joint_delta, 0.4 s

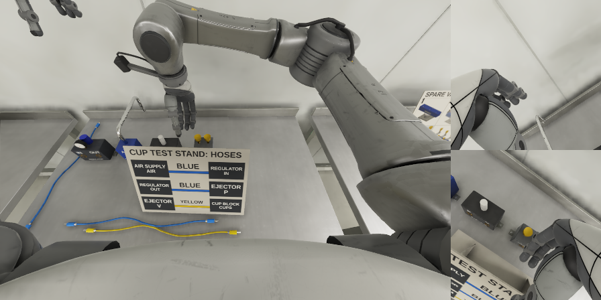R joints 92 20 -64 90 -93 99 -90, 445 131 1166, -52 3 -86, 86 -4 -52, 49, tips 13 18 134, 25 83 136, 7 83 135, -12 83 131. L joints 68 80 -20 118 85 -103 51, 566 367 1397, 0 0 -100, -100 0 0, 104, tips 9 10 133, 25 -112 135, 7 -113 135, -11 -113 131. Torso joints 820. Base. Camera 128 2 1507, 57 -1 -82, -2 -100 0

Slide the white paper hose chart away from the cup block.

R478493480521480482525500t500499500i500500500m500500500r500499501 B500500500
